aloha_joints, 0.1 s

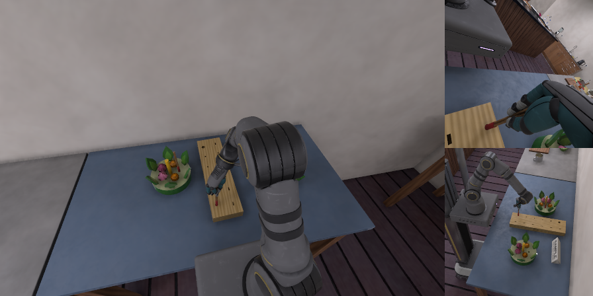R joints -16 22 -19 115 40 72 -145, 360 82 136, 0 0 -100, -50 87 0, 1, tips 13 30 105, 20 44 106, 5 44 106. Torso joints 594. Base. Camera 17 141 745, 66 -15 -73, -23 -97 0
[-0.285, 0.388, -0.327, 2.014, 0.696, 1.251, -2.531, 0.02, 0.013, 0.030, 0.105, 0.020, 0.044, 0.106, 0.005, 0.044, 0.106, 0.594, 0.000, 0.000, 0.000]

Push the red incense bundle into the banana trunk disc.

[-0.285, 0.388, -0.327, 2.014, 0.696, 1.250, -2.532, 0.00, 0.013, 0.036, 0.103, 0.020, 0.042, 0.104, 0.005, 0.042, 0.104, 0.594, 0.000, 0.000, 0.000]
